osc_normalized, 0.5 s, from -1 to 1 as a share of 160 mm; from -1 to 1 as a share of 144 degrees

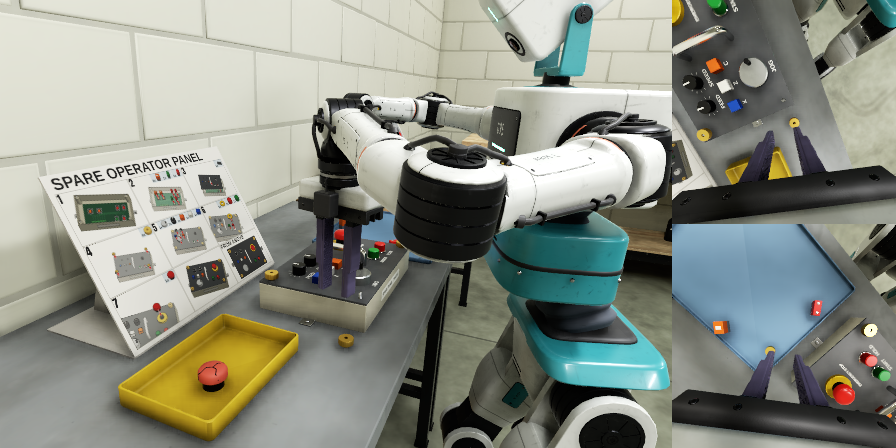R 426 -269 104, 1 0 -100, -38 93 0, 36. L 409 174 101, 0 0 -100, -87 50 0, 36. Base. Camera 336 829 407, 11 -95 -30, -99 -13 3

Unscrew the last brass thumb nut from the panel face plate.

[-0.429, 0.400, 0.015, 0.002, 0.000, -0.366, 0.44, 0.448, -0.313, 0.022, -0.001, 0.001, -0.373, 0.44, 0.000, 0.000, 0.000]
